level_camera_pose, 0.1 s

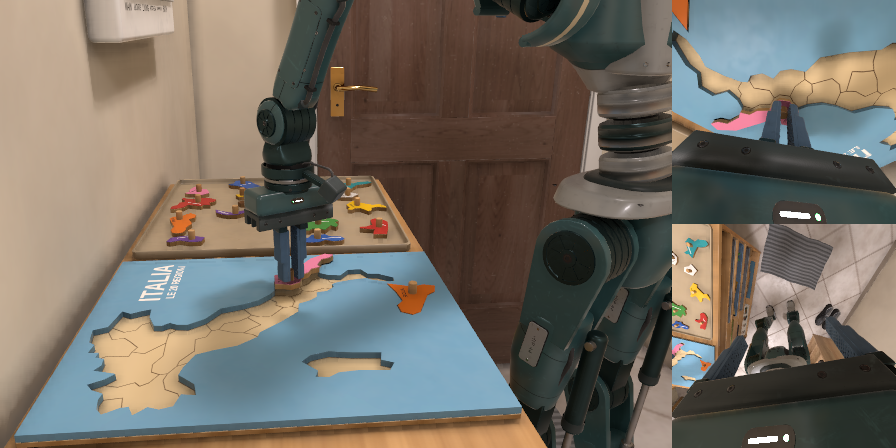R 381 -10 1339, 0 100 0, 81 0 59, 110. L -63 333 788, 0 100 0, -85 0 -53, 10. Base. Camera 375, 0 32 95, 100 0 0
R595497585500600500581500559110 L484583447500600500415500447010 B500500500

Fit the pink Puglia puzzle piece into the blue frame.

L484584447500600500415500447000
